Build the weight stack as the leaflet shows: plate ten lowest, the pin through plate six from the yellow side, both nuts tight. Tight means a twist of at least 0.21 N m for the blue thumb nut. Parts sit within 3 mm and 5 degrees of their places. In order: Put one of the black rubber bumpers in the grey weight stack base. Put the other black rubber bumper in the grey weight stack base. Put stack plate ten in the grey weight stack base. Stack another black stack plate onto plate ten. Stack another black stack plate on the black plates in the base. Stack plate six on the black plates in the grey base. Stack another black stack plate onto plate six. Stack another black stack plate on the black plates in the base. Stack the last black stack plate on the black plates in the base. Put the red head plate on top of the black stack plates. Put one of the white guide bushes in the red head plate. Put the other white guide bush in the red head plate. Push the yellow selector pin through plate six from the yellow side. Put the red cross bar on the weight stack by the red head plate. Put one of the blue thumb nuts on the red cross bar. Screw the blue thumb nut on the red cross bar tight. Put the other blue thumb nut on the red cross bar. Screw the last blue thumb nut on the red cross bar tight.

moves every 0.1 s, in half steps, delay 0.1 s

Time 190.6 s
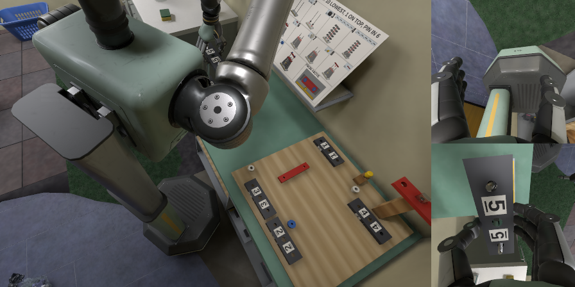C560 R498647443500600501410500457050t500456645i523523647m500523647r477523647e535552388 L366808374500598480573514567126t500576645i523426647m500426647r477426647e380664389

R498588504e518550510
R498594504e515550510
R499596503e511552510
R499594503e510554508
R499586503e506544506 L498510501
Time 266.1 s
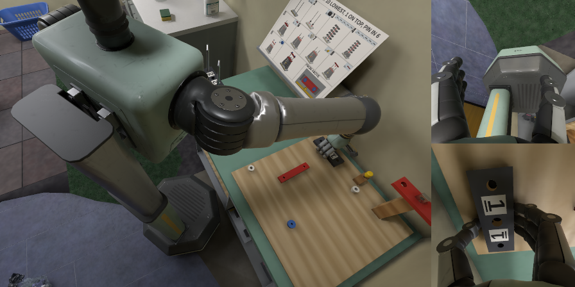C560 R639713367498600499410498457054t500454645i523525647m500526647r477527647e588600332 L366808374500598480574514566126t500576645i523426647m500426647r477426647e381664390

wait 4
Rm500497499
Rt500510499i500494498m500494498r500495499
Rt500520498i500490497m500489497r500491498
Rt500528495i500485495m500486496r500487496
Rt500526496i500485496
R498506501t500526496i500484496m500484496r500487497
Rt500526495
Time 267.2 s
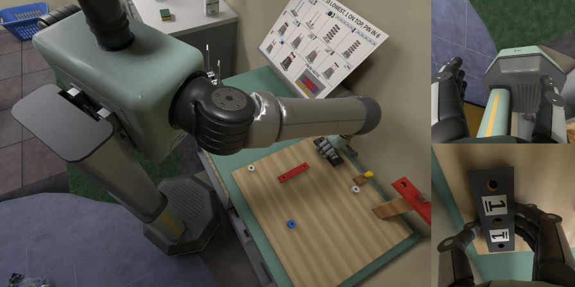C560 R640713367499600499410499457050t500457644i523524646m500524646r477525646e588600332 L366808374500598480574514566126t500576645i523426647m500426647r477426647e381664390

Rm500485496
hold
hold
R498498501
R498488501
R492466498
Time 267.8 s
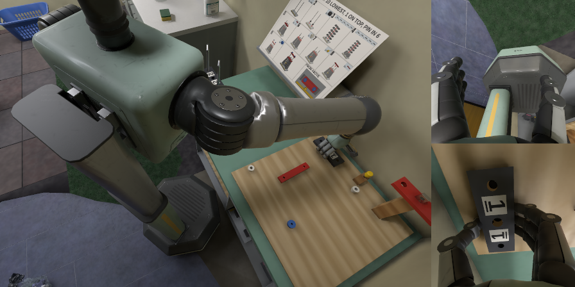C560 R640713367498600499410498457049t500457644i523524647m500523647r477524646e589599332 L366808374500598480574514566126t500576645i523426647m500426647r477426647e381664390

R480442494
R456430482e521438427
R438424474
R422428472
R414432477
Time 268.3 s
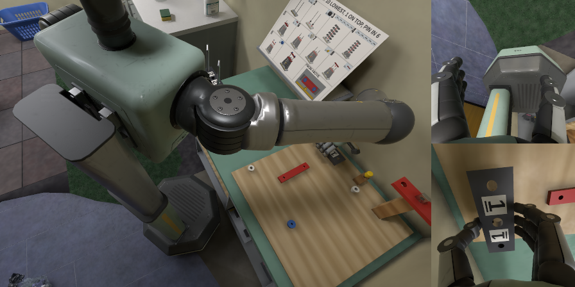C560 R630698362499600499410499457049t500457644i523524647m500523647r477524647e593585311 L366808374500598480574514566126t500576645i523426647m500426647r477426647e381664389

R406438484
R403438493
R400440504
R402446515500498500500
R403450526
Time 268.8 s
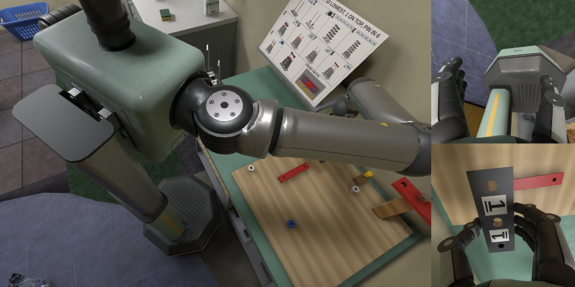C560 R604682359499600499410499457049t500457644i523524647m500523647r477524647e591580297 L366808374500598480574514566126t500576645i523426647m500426647r477426647e381664389

R406452533e499484503
R407452547e501482525
R411454558500500500500e504478537
R417454568e503468552
R427452572e497456565
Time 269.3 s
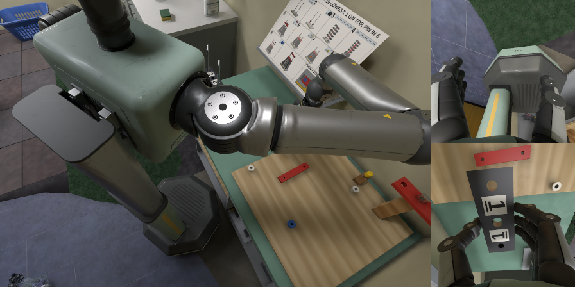C560 R579670370499600500410499456049t500457644i523524647m500523647r477524647e592574309 L366808375500598480574514566126t500576645i523426647m500426647r477426647e381664389

R436452576e492448568
R444452581e486448569
R448450585e482450567
R453450584e476446561
R452446587e470448562
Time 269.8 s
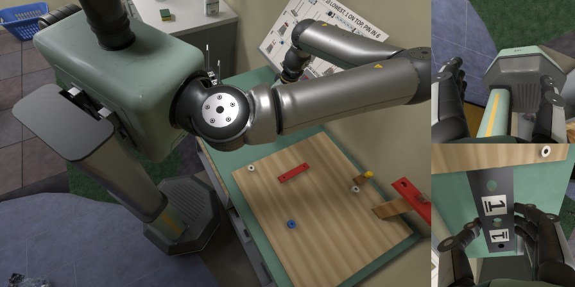C560 R563658390499600499410499456049t500457644i523524647m500523647r477524647e587560333 L366808375500598480574514566126t500576645i523426647m500426647r477426647e381664389

R450444588e467458562
R447446586502500499500e465464558
R445450582e456452555
R441456580e452452552
R434458580m500486496r500487496e452466552
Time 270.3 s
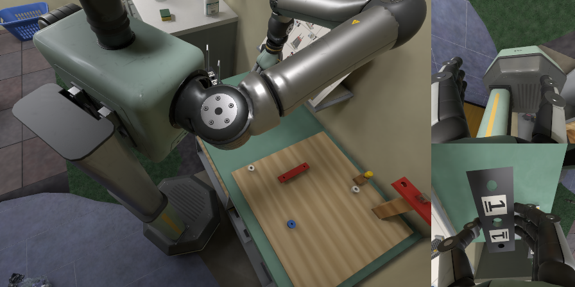C560 R549644413500600500410500457049t500457644i523524647m500523647r477524647e574548354 L366808375500598480574514566126t500576645i523426647m500426647r477426647e381664389

R426460579e450478553
R422464580e443478553
R418468577e432466550
R416470574e429468545
R414472570e431480544
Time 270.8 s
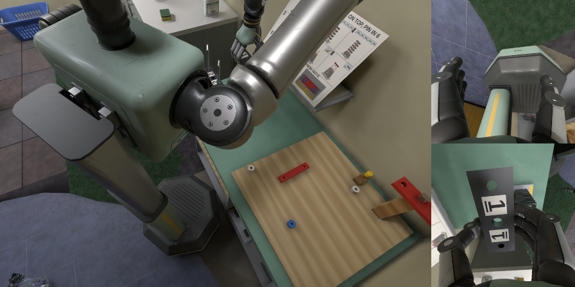C560 R529635433500600500410500457049t500457644i523524647m500523647r477524647e553542373 L366808375500598480574514566126t500576645i523426647m500426647r477426647e381664389

R417478564e436492541
R429482557502500499500e444494531 L498510501
R445488545e459496520
R465490528e481494507
R485494514e501494497
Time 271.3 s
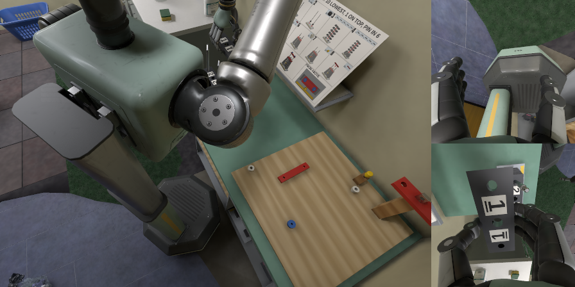C560 R510630447500600500410500457049t500457644i523524647m500523647r477524647e536542383 L366808375500598480574514566126t500576645i523426647m500426647r477426647e381664390

Re513492490
hold
hold
hold
hold
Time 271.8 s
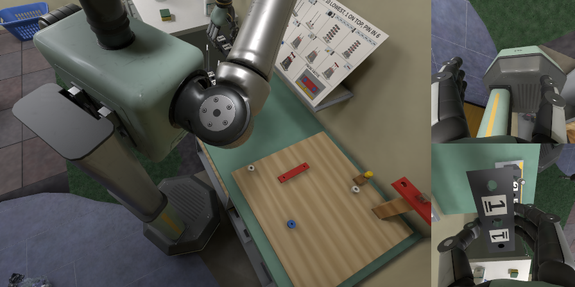C560 R509630448500600501410500457049t500457644i523524647m500523647r477524647e536542383 L366808375500598480574514566126t500576645i523426647m500426647r477426647e380664390

hold
R500498504
R500500504
hold
hold
hold
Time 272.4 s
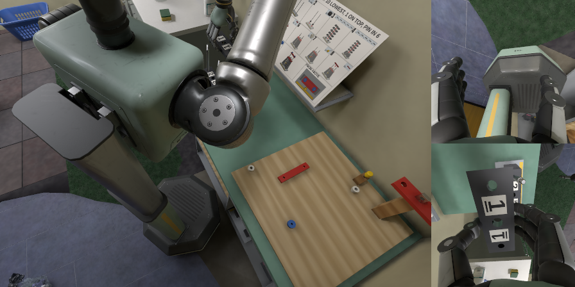C560 R509631448500600501410500457049t500457644i523524647m500523647r477524647e536543383 L366808375500598480574514566126t500576645i523426647m500426647r477426647e380664390

R490498499
R478498495
R463500489
R454504486
R457510486499502498500
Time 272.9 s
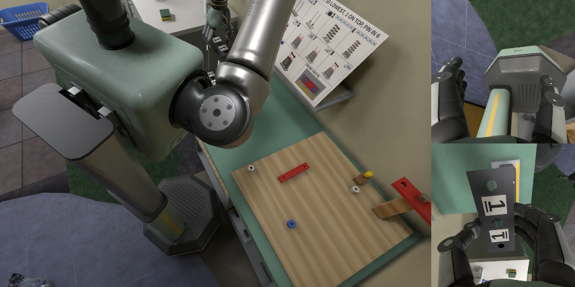C560 R502631445500600501410500457049t500457644i523524647m500523647r477524647e535543384 L366808375500598480574514566126t500576645i523426647m500426647r477426647e380664390

R466516490
R484524496
R496532500
R500534504
R500534504
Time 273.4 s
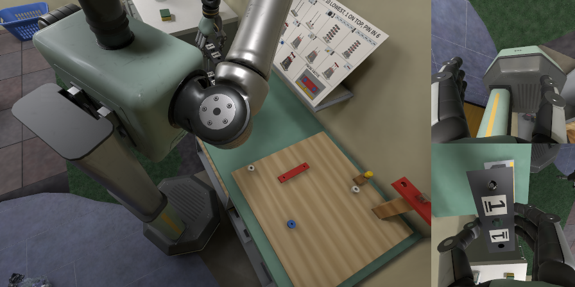C560 R498639443500600500410501457049t500457644i523524647m500523647r477524647e534547386 L366808375500598480574514566126t500576645i523426647m500426647r477426647e380664390

R498540504
R498552504e521518499
R499568503e521530504 L498510501
R499582503e520540506
R500586504e520544506
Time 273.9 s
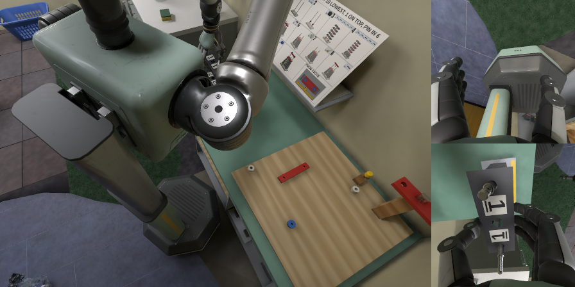C560 R498656443500600500410501457049t500457644i523524647m500523647r477524647e535557390 L366808374500598480574514566126t500576645i523426647m500426647r477426647e380664390

R500578504e515536505
R500560504e513524502
R500540504
R500522504
R500510504
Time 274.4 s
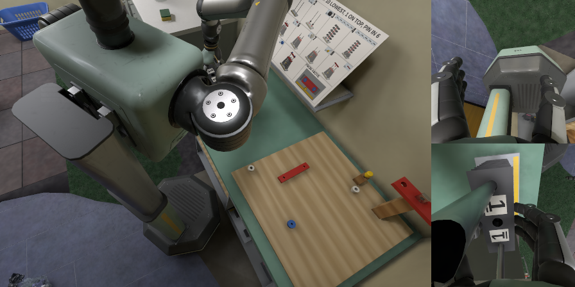C560 R498671444501600500410501457049t500457644i523524647m500523647r477524647e534566392 L366808374500598480574514566126t500576645i523426647m500426647r477426647e380664390

R500504504500500500500
hold
hold
R499508503t500513499i500492498m500493498r500493498
Rt500501500i500500501m500500501r500500501
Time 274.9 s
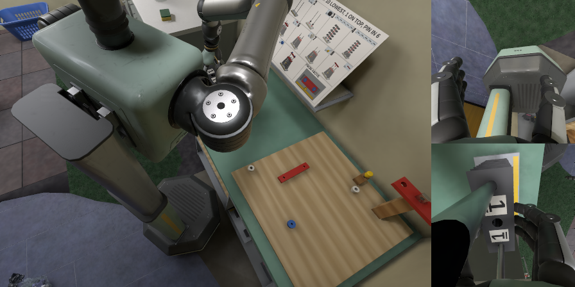C560 R498671444500600500410500457049t500457644i523524647m500523647r477524646e534566392 L366808374500598480574514566126t500576645i523426647m500426647r477426647e381664390

Rt500499500i500501500m500501500r500501500
Ri500501500m500501500r500501500
Rt500500499i500501500m500501500r500501500
Rt500499500i500501500m500501500r500501500
Rt500496500i500505500m500505500r500505500
Rt500492500i500511499m500513499r500512499
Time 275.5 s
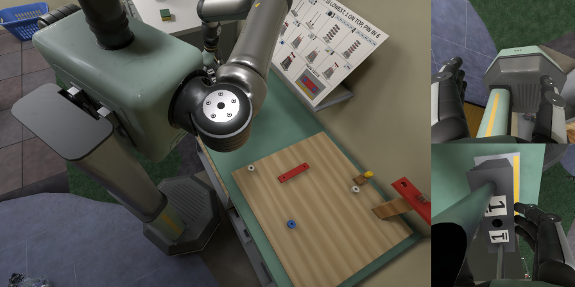C560 R498671444500600500410501457054t500454644i523526647m500526647r477527647e534566392 L366808374500598480574514566126t500576645i523426647m500426647r477426647e380664390

R500504504t500490500i500517499m500518499r500518500
Rt500493501i500516500m500516500
Rt500497501m500510500
Rt500501501i500505500
Rt500503500
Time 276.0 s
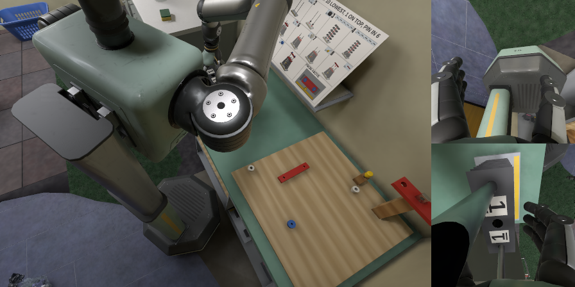C560 R499671444501600500410501457082t500445645i523545647m500544647r477544647e534566392 L366808375500598480574514566126t500576645i523426647m500426647r477426647e380664390

Rt500503500
R499502503t500503500
R498498504t500503500
R498482504t500503500
R498462504t500504500
R499438503t500504500
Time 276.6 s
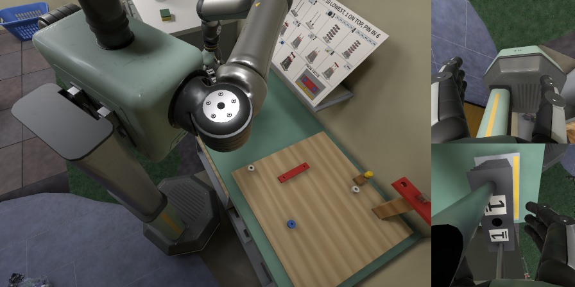C560 R498668444500600500410501457078t500449645i523545647m500545647r477545647e535563392 L366808375500598480574514566126t500576645i523426647m500426647r477426647e380664390

R500414504
R500398504
R498394504e513426467
R498412504e509436469
R500440504e511456475
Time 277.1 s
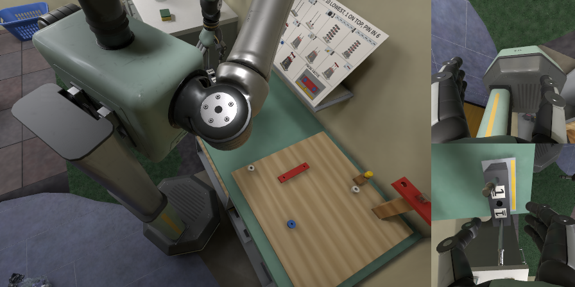C560 R498642443500600501410501457075t500452645i523546647m500545647r477545647e534547386 L366808374500598480574514566126t500576645i523426647m500426647r477426647e381664389

R500468507e514474480 L498510504
R500490507
hold
L498510501
R499502503
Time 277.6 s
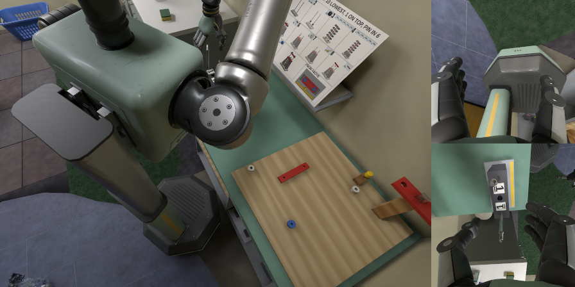C560 R498636444500600500410500457075t500453645i523546647m500545647r477545647e534545385 L366808375500598480574514566126t500576645i523426647m500426647r477426647e380664390

Rt500499500i500503500m500502500r500504500
Rt500492502i500518500m500509501r500518500
Rt500482502i500534496m500519501r500534496
Rt500478501i500539491m500524500r500543489
Rt500481499i500533488m500520498r500536486
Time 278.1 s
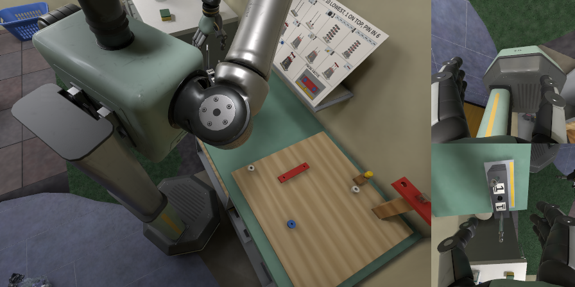C560 R498636443500600500410500457107t500438647i523576644m500563648r477577644e534545385 L366808375500598480574514566126t500576645i523426647m500426647r477426647e380664390

Ri500521489m500511498r500524487
Rt500492498i500512492r500513490
Ri500509493r500507494
hold
R500500504i500505496 L498506501e489490513
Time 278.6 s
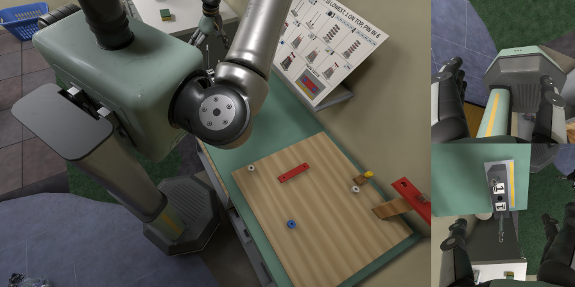C560 R498636443500600500410500457126t500425645i523600631m500573646r477602629e534545385 L366808374500598480574514566126t500576645i523426647m500426647r477426647e380664390

R500488504e519476489 L498494501e489476513
R500470504e519460489 L498476504e487460517
R498456504e519450489 L498462504e478446525
R498448504e518446487 L498456501e471438534
R499456505e518450487 L497462502e479446524
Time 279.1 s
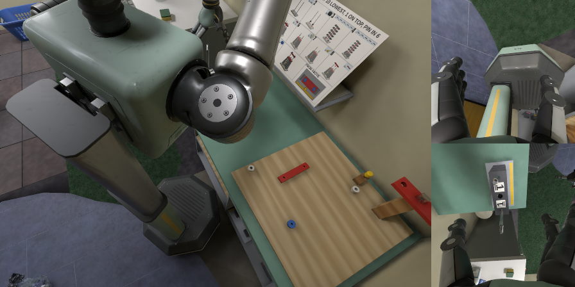C560 R498626443500600500410500457126t500424645i523602629m500573646r477603629e534536385 L366798374499598480574514566126t500576645i523426647m500426647r477426647e377654393

R500462507e519452489 L498466501e487450517
R500468504e522454489 L498470501e493456509
R500474504e523458491 L498480504e512464488
L498496501e512482488
hold
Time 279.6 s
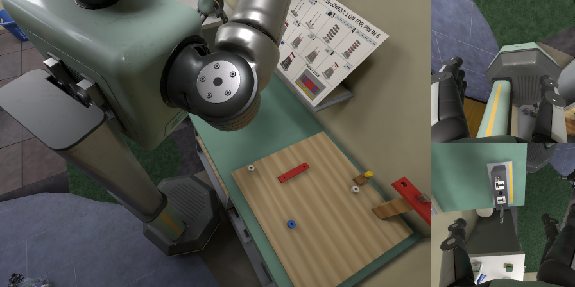C560 R498618443500600501410500457126t500424645i523602629m500573646r477603629e534527385 L366790374500598480574514566126t500576645i523426647m500426647r477426647e380646390

hold
hold
hold
B500499500
B497494499
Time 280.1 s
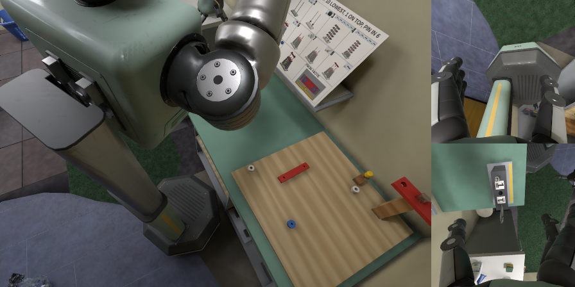C560 R498618444500600500410500457126t500424645i523602629m500573646r477603629e534527385 L366790374500598480574514566126t500576645i523426647m500426647r477426647e380646390

B493484496
L500508500 B487473493
B483463490
L504500500 B479455488
L508496505 B476449487
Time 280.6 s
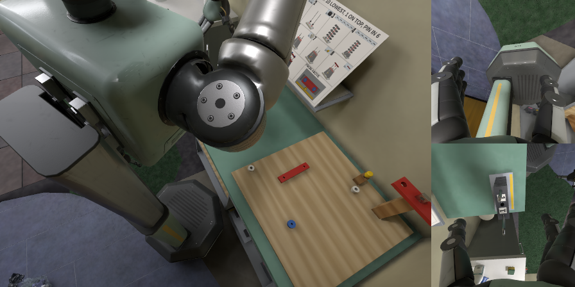C560 R507617426501600501409502460126t500424645i523602629m500573646r477603629e546527367 L375791361500598480575513564126t500576645i523426647m500426647r477426647e390645380

B474444487
B472440486
B472439486
B473442487
B474444487
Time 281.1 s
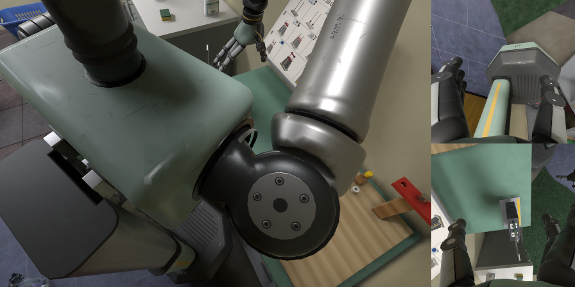C560 R534618395500600500406500465126t500424645i523602629m500573646r477603629e565528334 L396790337498598480578514560126t500576645i523426647m500426647r477426647e410645355

B475449488
B480458490
B484466492
B489476494
B494487497
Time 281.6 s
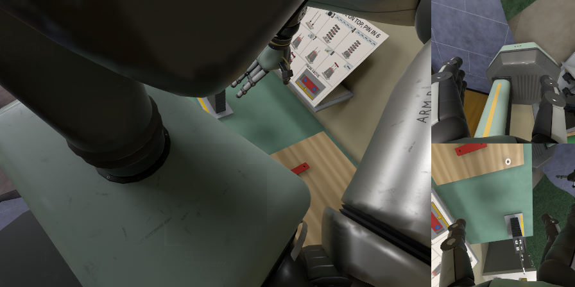C560 R547618371500600501405500468126t500424645i523602629m500573646r477603629e577528309 L408790318497598480581514558126t500576645i523426647m500426647r477426647e423645336

hold
hold
hold
hold
hold
